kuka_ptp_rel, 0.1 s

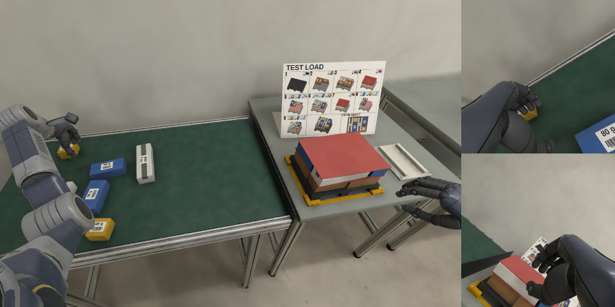R joints 92 26 -41 96 99 -87 -64, 424 -358 206, 56 44 -70, 55 43 71, 21, tips 15 28 124, 21 65 126, 4 64 125, -13 65 122, -27 67 110. L joints 42 59 7 43 8 -67 -22, 578 619 104, 0 0 -100, -90 -43 0, 58, tips 15 -10 125, 21 -83 126, 4 -83 125, -12 -83 122, -27 -85 109. Torso joints 582. Base. Camera 112 12 643, 68 8 -73, 12 -99 0

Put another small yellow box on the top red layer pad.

R: PTP_REL {A1 0.06, A2 0.01, A3 0.03, A4 -0.04, A5 0.06, A6 -0.07, A7 -0.04}
L: PTP_REL {A1 -0.02, A2 -0.11, A3 0.00, A4 0.29, A5 0.00, A6 -0.15, A7 0.03}
L: GRIP(57.1)
SET_base({forward -4.9, left 25.2, turn_left -1.01})
